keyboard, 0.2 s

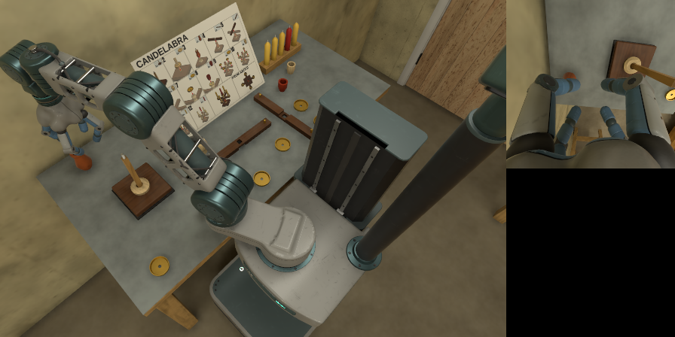R -461 745 542, 1 100 0, 12 -1 -99, 58, tips 0 -38 157, 38 0 157, 0 39 157, -39 0 157. Base. Camera 938, 1 86 52, 100 -1 0

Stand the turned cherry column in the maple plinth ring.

> a36 f39 w15 e3 x12 thumb 0 6 -3 index -11 0 -4 middle 0 -10 -3 ring 10 0 -3
